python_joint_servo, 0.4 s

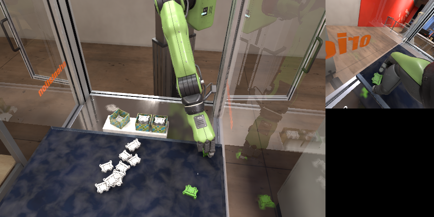R joints -62 140 74 4 165, 623 -460 114, 6 14 -99, 91 -42 0, 31, tips 15 15 124, 15 78 125, 6 44 74, -10 40 66. Torso joints 712. Camera 947 -898 758, -59 45 -67, 60 80 0
arm.servo_j([-1.087, 2.441, 1.284, 0.076, 2.888])
arm.gripper.move(0.031)
arm.move_thumb(0.015, 0.015, 0.124)
arm.move_index(0.015, 0.078, 0.125)
arm.move_middle(0.006, 0.044, 0.074)
arm.move_ring(-0.010, 0.040, 0.066)
torso.move(0.712)

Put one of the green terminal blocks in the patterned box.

arm.servo_j([-1.089, 2.442, 1.281, 0.077, 2.889])
arm.move_index(0.015, 0.079, 0.125)
arm.move_middle(0.006, 0.044, 0.075)
torso.move(0.704)
